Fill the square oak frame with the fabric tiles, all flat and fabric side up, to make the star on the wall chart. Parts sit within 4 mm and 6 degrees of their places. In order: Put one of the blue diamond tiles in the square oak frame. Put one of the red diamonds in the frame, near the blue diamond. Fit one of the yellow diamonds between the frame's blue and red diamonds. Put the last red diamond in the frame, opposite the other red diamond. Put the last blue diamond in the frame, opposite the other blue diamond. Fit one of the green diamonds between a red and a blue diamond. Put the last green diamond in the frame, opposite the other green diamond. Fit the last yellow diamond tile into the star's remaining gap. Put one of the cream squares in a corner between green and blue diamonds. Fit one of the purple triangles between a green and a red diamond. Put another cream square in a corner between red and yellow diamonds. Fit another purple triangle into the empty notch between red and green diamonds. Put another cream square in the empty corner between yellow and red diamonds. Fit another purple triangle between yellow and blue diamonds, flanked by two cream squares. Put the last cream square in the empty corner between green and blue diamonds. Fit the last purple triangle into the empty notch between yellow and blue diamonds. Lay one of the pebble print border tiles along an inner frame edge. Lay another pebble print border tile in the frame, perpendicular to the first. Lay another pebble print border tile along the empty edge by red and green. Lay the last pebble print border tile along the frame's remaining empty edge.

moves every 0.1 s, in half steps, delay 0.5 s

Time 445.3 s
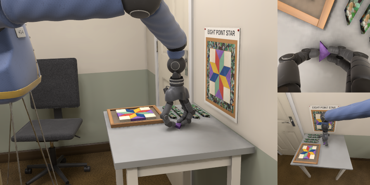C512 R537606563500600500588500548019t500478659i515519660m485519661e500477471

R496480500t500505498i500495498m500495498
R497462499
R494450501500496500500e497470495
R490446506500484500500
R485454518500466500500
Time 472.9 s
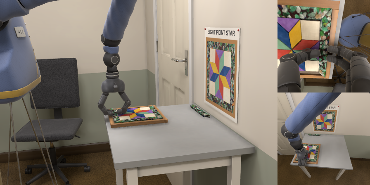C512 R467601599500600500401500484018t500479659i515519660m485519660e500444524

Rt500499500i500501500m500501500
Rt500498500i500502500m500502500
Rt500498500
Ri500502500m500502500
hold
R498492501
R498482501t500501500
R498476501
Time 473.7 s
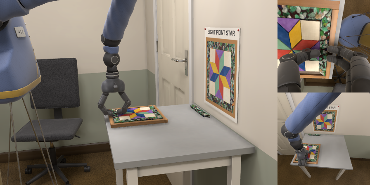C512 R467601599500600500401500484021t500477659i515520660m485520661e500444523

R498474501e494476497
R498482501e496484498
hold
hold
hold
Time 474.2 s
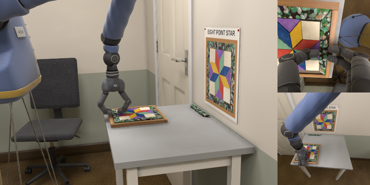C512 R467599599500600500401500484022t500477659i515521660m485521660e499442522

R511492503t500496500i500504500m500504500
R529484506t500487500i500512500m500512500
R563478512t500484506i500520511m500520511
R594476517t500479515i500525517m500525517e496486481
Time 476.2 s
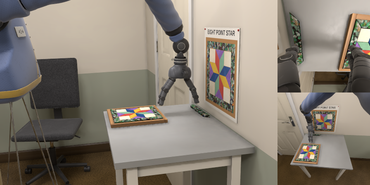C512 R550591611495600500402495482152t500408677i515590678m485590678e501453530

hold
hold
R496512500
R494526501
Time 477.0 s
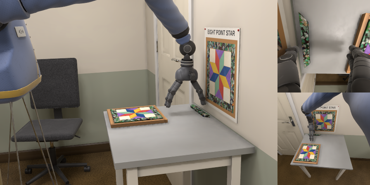C512 R553594612496600500402496482152t500408677i515591678m485590678e501456531

R475494496500500504500
R465492495499500505500t500501500
R460492496499500505500
R459494497499500505500
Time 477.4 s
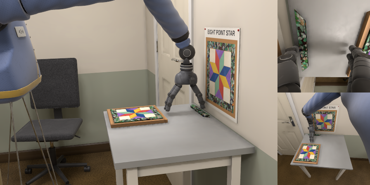C512 R553599612495600499402495482152t500408677i515591678m485590678e502459532

R458496495
R459498494
R470498497
R483498498
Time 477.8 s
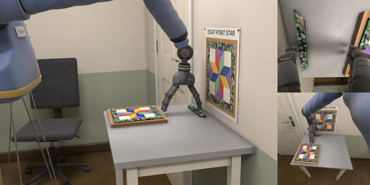C512 R547598611492600499402492482152t500408676i515591678m485590678e502457529

R494492501
R501482502e497488506
R500472500e496482505
R497466499
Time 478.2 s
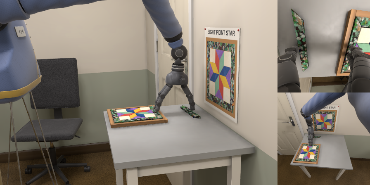C512 R538598609491600498402491483152t500408676i515591678m485590678e502456525

R497476499
hold
R499498503
hold
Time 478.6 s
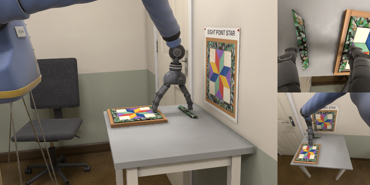C512 R538596609491600498402490483152t500408676i515591678m485590678e502453525

hold
hold
R498494501t500509500i500492500m500492500
R503492501t500513500i500488500m500488500
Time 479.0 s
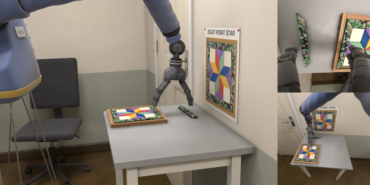C512 R538592609490600499402490483152t500408676i515591678m485590678e501452525

R509490504501500497500t500512500i500489500m500489500
R515488505501498497500t500509500i500489500m500490500
R515488505500498496500t500507500i500489500m500489500
R516492507500498496500t500506500i500489500m500489500
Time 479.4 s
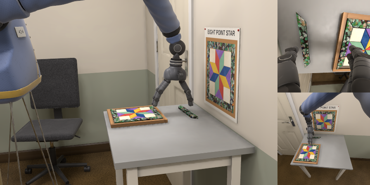C512 R538592609490600498402490483152t500410677i515589678m485589678e501451525

R517496506t500505500i500489500m500490500
R519500505501498497500t500506500i500489500m500489500
R519500505501498495500t500507500i500489500m500489500
R519500505t500508500i500489500m500489500
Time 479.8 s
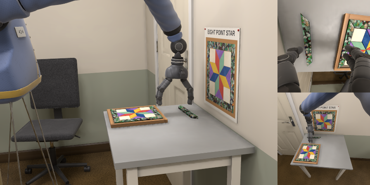C512 R541590610492600499402492482126t500425677i515573678m485573679e501450525

R519498505500498496500t500508500i500489500m500489500
R516498504500498496500t500509500i500489498m500489499
R519500505501500495500t500509500i500488493m500488494
R521506504501500495500t500509500i500488487m500488488
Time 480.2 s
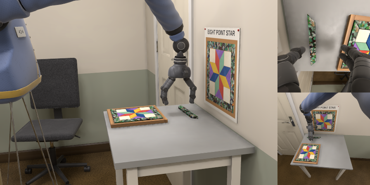C512 R545590610495600499402495480106t500432677i515560678m485560679e501451527

R521508504501498497500t500509500i500487484m500487483
R519510505501498497500t500510495i500489488m500489487
R514512504t500512490i500490494m500490493
R505512504501500497500t500512485i500491498m500490498
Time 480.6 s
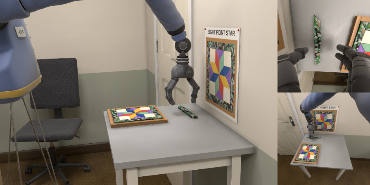C512 R550590611498600500402497479081t500442677i515546676m485546677e501451528

R499510503t500512486i500495500m500495500
R498506501t500510491i500495500m500495500
R498502501t500507496i500495500m500495500
Rt500506499
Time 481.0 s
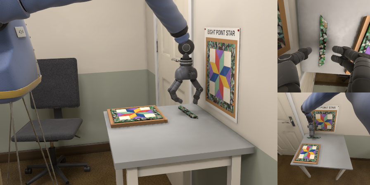C512 R555593612499600500402499478054t500455673i515531660m485531660e501454530

Rt500505500
Rt500507500m500499500
R498500501t500503499i500499499m500499499
R497512502t500502500i500500501m500501500
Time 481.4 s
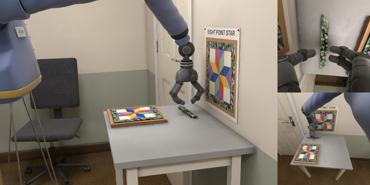C512 R555595612500600500402500478033t500469659i515524660m485524660e501455530

R495526503t500502499i500498499m500498499
R497534502t500505498i500495498m500495498e505540509
R499532503t500501500i500499500m500499500e507550500
R497526502t500500501i500502501m500502501e505542501
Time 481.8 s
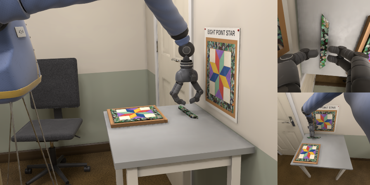C512 R555595612500600500402500478023t500475658i515521660m485521660e501456530

R496516500e502526508
R497508502t500500501m500502501e501516509
Re500508507
hold
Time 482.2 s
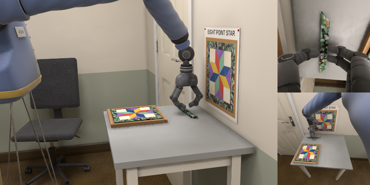C512 R555602612500600500402500478017t500478657i515518659m485518659e502463530

hold
Rt500505500i500496500m500496500
Rt500506500i500495500m500495500
Ri500495500m500495500
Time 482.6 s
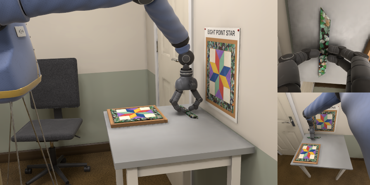C512 R555605612500600500402500478021t500477659i515521660m485521660e503465531

Rt500501499i500499499m500499499
Rt500503497i500498498m500498498
Rt500505496i500497497m500496497
hold
R497494502i500496498
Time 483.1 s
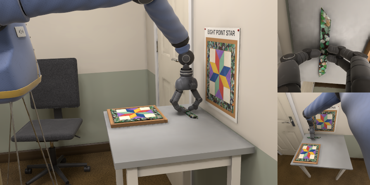C512 R555605612500600500402500478018t500479660i515519661m485519661e503464530

R497486502
R496470500
R493456500500498500500
R477450504500488500500
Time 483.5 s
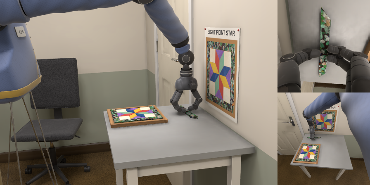C512 R555605612500600500402500478018t500479659i515520660m485520660e503465531

R457452509500474500500
R419466520498448501500
R386482528498426501500
R363494532498414501500
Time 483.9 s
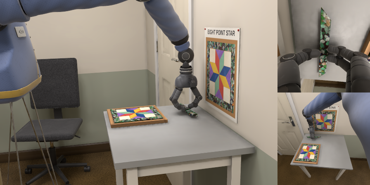C512 R554600612500600500403500478018t500479659i515520660m485520660e502461529

R357498533498410501500e483452531
R356500536499408503500e479454547
R358502539499410503500e477458555
R366508537499414503500e480474556
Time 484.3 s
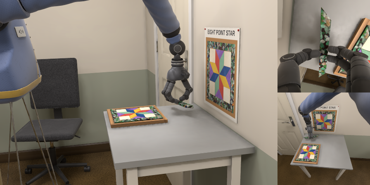C512 R538593616500600500417500444018t500479659i515520660m485520660e500450529

R381512531499420503500e494508536
R414514520501442502500e502524520
R452512512501470502500e502516515
R476506507501488502500e501510509
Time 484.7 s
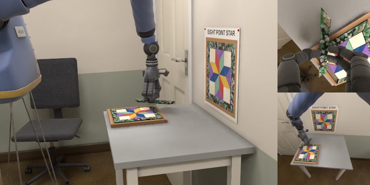C512 R507593623501600500472500404018t500479659i515520660m485520660e496438538

R489504502
hold
hold
hold
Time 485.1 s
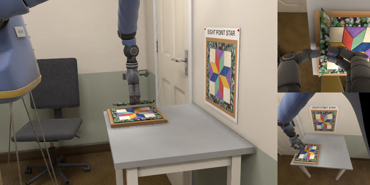C512 R488596628500600500515500401018t500479659i515520660m485520660e494439545

R497506502
R497514502
R497516502
R498512501
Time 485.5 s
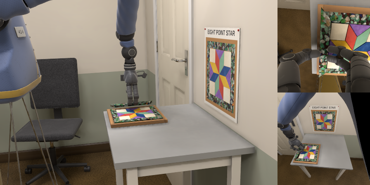C512 R487597628500600500517500401018t500479659i515520660m485520660e494440545

R498508497
R498502492
R499500494
hold
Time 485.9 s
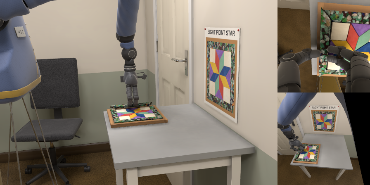C512 R487599628500600500517500401018t500479659i515520660m485520660e495442546

R497500499
R497502499
hold
hold
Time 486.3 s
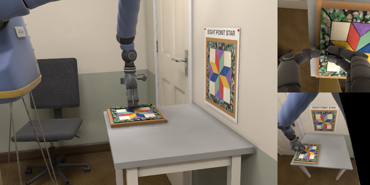C512 R487601627500600500516500401018t500479659i515520660m485520660e495443545

hold
Rt500503498i500498499m500498499
Rt500499500i500499500m500499500
R498492501t500498500i500502500m500502500
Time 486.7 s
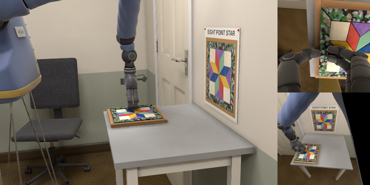C512 R487601627500600500516500401018t500479659i515520660m485520660e495443545

R500484500
R500472500i500501500
R498460501
R497454502
R498454501
R498466501
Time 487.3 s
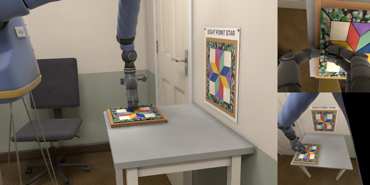C512 R487600627500600500516500401019t500478659i515520660m485520660e495442544

hold
R498496501
hold
hold
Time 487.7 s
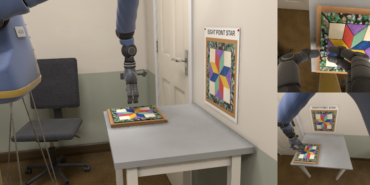C512 R487592627500600500516500401021t500477659i515521660m485521660e494436542

R497476502t500492500i500508500m500508500
R497450502t500485502i500517504m500516504e488464495
R498426501t500483510i500524517m500523517
R498416501t500474517i500527517m500527517
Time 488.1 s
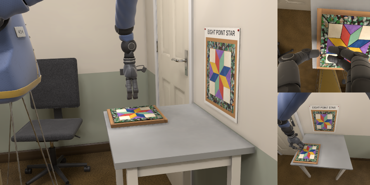C512 R487589627500600500516500401021t500477659i515521660m485521660e494435541

R498424501t500474515i500522511m500521511
R497440502t500472508i500521503m500522503
R498466501t500474502i500526501m500523501
Rt500474500i500531501m500529501
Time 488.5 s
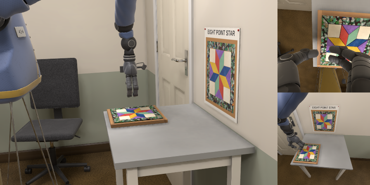C512 R487582627500600500516500401041t500468660i515531662m485531663e491427539

Rt500481500i500520501m500522501
R497498502t500488500i500511500m500512500
Rt500494500i500506499m500507499
Rt500494498
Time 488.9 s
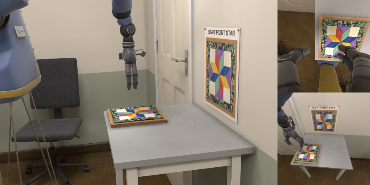C512 R487567627500600501516501401103t500435678i515560678m485561678e488419536

Rt500497499i500503500
hold
hold
hold
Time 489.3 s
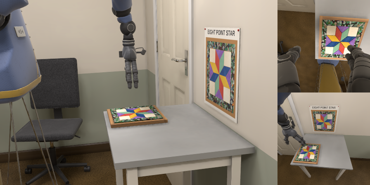C512 R487567627500600500516500401152t500412678i515587679m485587679e488419536

hold
hold
hold
hold
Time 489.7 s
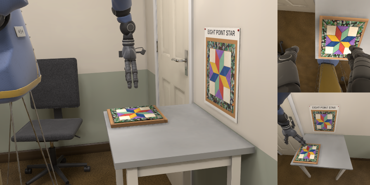C512 R486567627500600500516500401152t500408676i515591678m485590678e488419536

hold
hold
hold
hold
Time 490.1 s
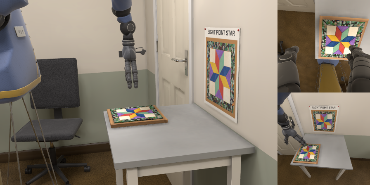C512 R486567627500600500516500401152t500408676i515591678m485590678e488419536

hold
hold
hold
hold
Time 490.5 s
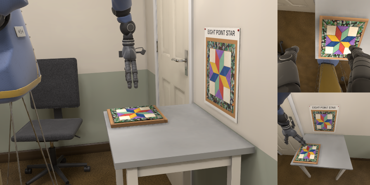C512 R486567627500600500516500401152t500408676i515591678m485590678e488419536

done
